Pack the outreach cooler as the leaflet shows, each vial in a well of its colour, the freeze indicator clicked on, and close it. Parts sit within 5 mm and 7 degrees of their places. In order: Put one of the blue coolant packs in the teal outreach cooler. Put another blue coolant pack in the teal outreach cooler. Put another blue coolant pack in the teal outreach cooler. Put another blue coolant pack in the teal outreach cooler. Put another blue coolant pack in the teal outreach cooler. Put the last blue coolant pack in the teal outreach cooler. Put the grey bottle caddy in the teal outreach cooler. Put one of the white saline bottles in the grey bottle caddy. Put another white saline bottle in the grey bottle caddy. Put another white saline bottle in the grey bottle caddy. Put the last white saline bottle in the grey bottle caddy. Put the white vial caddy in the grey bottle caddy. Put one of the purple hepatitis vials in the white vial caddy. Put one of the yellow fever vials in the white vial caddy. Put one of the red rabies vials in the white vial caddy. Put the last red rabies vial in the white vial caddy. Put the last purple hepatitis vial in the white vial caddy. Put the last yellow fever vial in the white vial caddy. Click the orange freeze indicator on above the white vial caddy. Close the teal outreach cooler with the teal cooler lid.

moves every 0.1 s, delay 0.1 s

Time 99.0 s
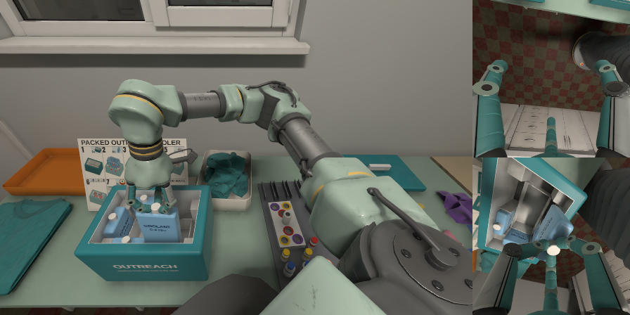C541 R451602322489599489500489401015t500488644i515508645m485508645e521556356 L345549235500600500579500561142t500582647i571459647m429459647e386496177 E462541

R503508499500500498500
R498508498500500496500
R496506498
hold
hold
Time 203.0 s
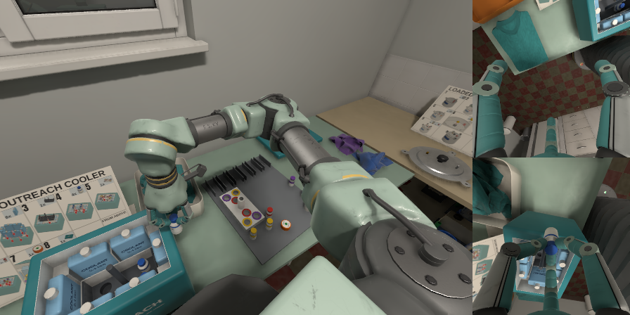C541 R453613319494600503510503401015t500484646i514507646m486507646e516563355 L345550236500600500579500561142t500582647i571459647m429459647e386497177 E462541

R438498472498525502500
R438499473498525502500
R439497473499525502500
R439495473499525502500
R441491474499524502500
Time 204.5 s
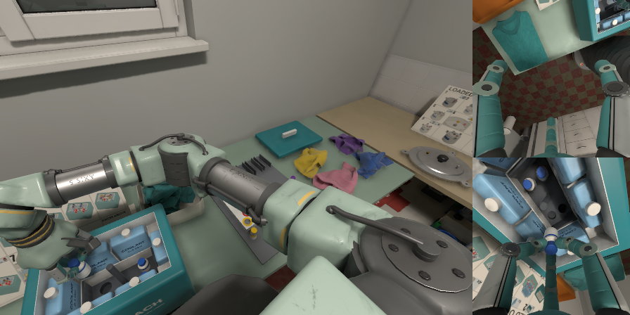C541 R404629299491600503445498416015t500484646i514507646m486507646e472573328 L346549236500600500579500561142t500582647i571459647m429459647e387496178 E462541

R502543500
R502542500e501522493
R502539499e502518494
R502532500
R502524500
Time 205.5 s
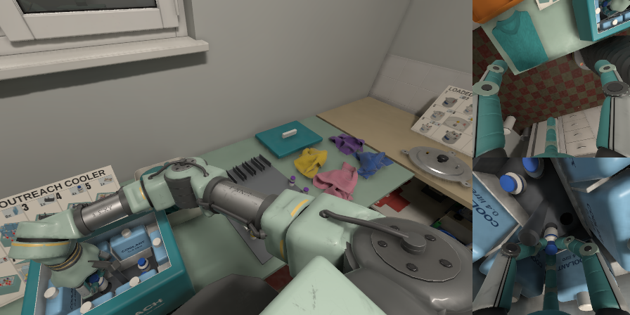C541 R404651299491600503445498416015t500484646i514507646m486507646e474585325 L346549236500600500579500561142t500582647i571459647m429459647e387496178 E462541

R502500500
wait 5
R502498500
R503498501
hold
Rm518492489
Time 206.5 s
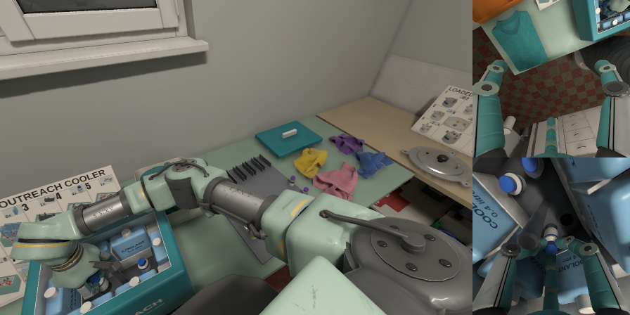C541 R404651299491600503445498416015t500484646i514507646m486507646e474586325 L346549236500600500579500561142t500582647i571459647m429459647e387496178 E462541

hold
hold
R501504500
R501509501
R501512501
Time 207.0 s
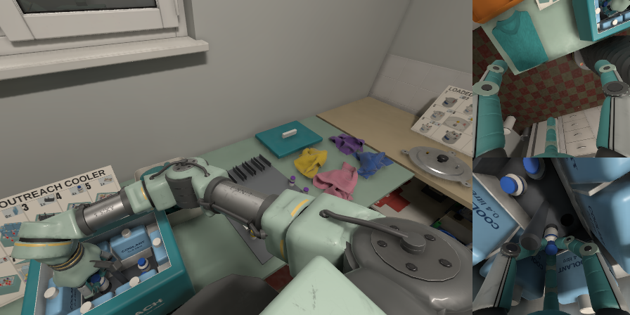C541 R404652299491600503445498416015t500484646i514507646m487507646e474586325 L346549236500600500579500561142t500582647i571459647m429459647e387496178 E462541

R501512501500500501500
R502511500
R502511500
R501511500
R501510500
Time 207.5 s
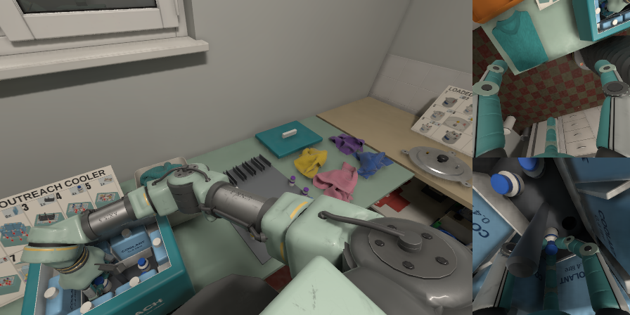C541 R404657300490599503445497416015t500484646i514507646m487508646e475590324 L346549236500600500579500561142t500582647i571459647m429459647e387496178 E462541

R501507500
hold
hold
hold
Rt500509496i486493493m513493493
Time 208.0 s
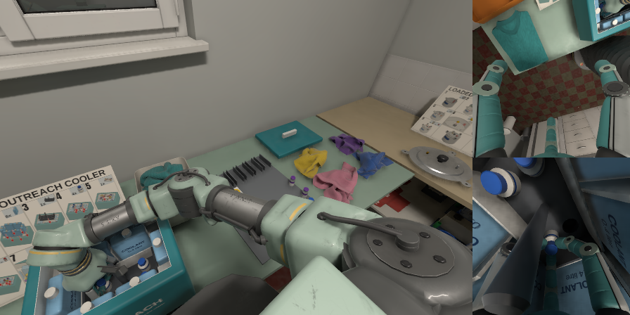C541 R404660300490599503445497416015t500484646i514507646m487508646e475591323 L346549236500600500579500561142t500582647i571459647m429459647e387496178 E462541

Rt500503499i495498498m505498498
Rt500499500i501500500m499500500
Rt500498500i502501500m498501500
Rt500497500i502501500m498502500
Rt500497500i503502500m498502500
hold
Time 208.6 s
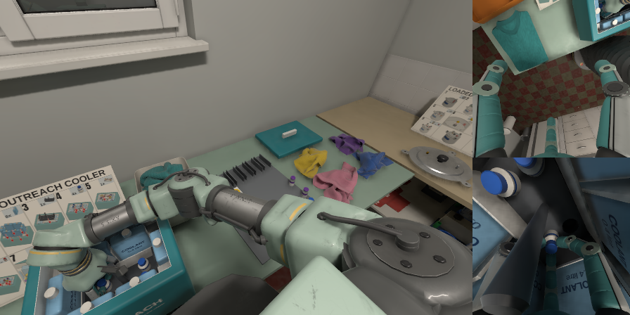C541 R404660300490599503445497416022t500480646i517509647m484510646e475591323 L346549236500600500579500561142t500582647i571459647m429459647e387496178 E462541

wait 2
Rt500501499
hold
R502496500
R502493500
R502487500
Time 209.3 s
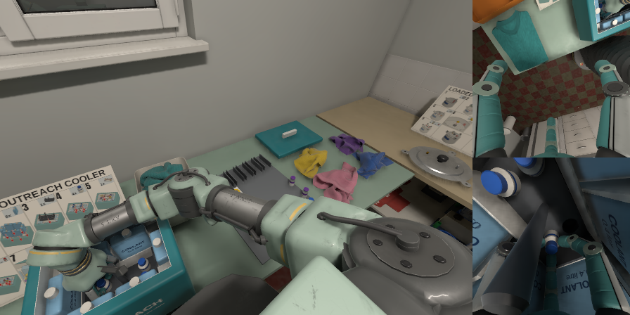C541 R404660300490599503445497416024t500480645i519510647m483510647e475591323 L346549236500600500579500561142t500582647i571459647m429459647e387496178 E462541

R501481500
R501475500t500499501m498500500
R502469500t500498501i501501500m498501500
R502460499t500498501
R502451499m499501500
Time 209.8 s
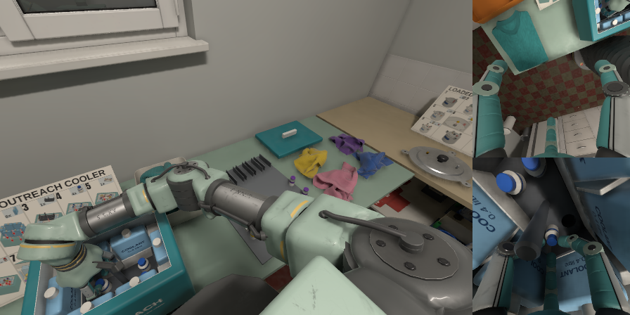C541 R404653300490599503445497416026t500479646i519510647m482510647e474586325 L346549236500600500579500561142t500582647i571459647m429459647e387496178 E462541

R501445499
R502442500t500499500
R505444501500499500500
R510449503500498499500t500498500i501501500m498501500
R521462508500496499500
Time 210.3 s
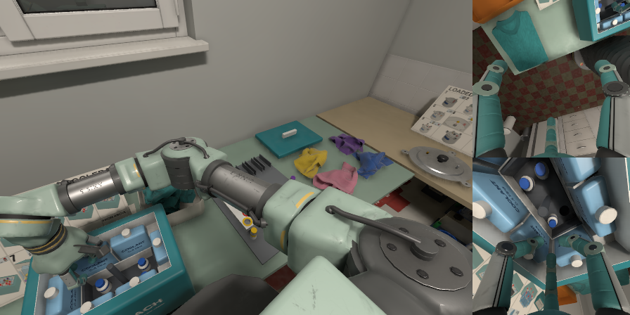C541 R404631300490599503445497416028t500478646i520511647m481511647e473572329 L346549236500600500579500561142t500582647i571459647m429459647e387496178 E462541

R533477514500494499500
R546492521500492499500
R556502525500490499500
R562507528501489498500
R565508528501488498500
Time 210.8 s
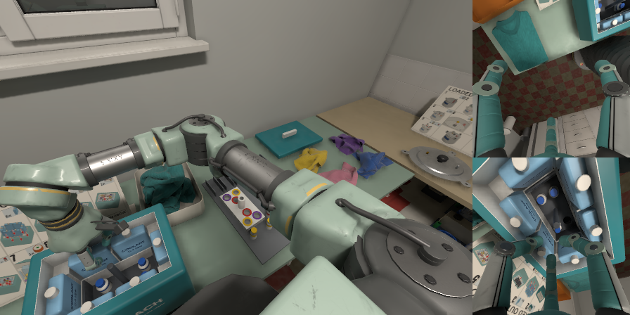C541 R420623307491600503454498411032t500476646i520512647m479512647e488566343 L346549236500600500579500561142t500582647i571459647m429459647e387496178 E462541

R566505528501488498500
R566502528500487498500
R566500528500488498500
R566499529500488498500
R566500529501488498500
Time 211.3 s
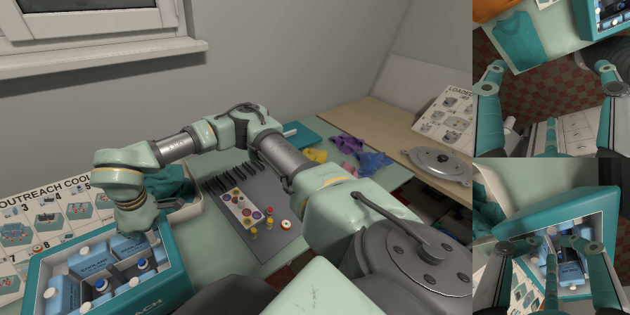C541 R444625317493600502469500405032t500476646i520512647m479512647e508566352 L346549236500600500579500561142t500582647i571459647m429459647e386496177 E462541

R566501529501487499500
R566504528501487499500
R566507528500488498500
R565510528500488498500
R565512528500488498500
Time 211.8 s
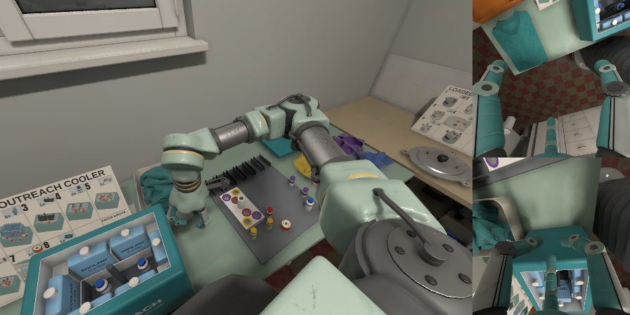C541 R470626329494600502487501401032t500476646i520512647m479512647e538564357 L345549236500600500579500561142t500582647i571459647m429459647e386496177 E462541

R565514528500488499500
R565514528500488499500
R565515528501488498500
R564515528501488498500
R564514528501488498500
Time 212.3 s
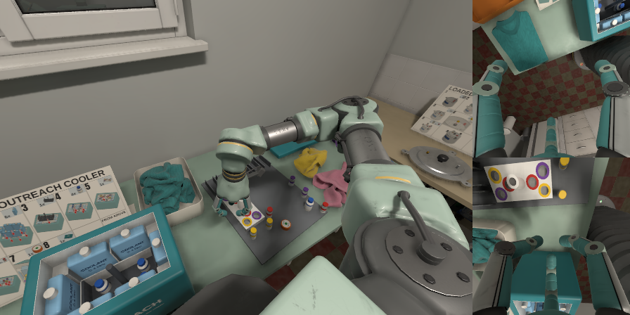C541 R499633342496600501506501400032t500476646i520512647m479512647e574563350 L345549236500600500579500561142t500582647i571459647m429459647e386496177 E462541

R564514528500488499500
R564514528500488499500
R564515527500488499500
R564515527500488498500
R564514528501488498500
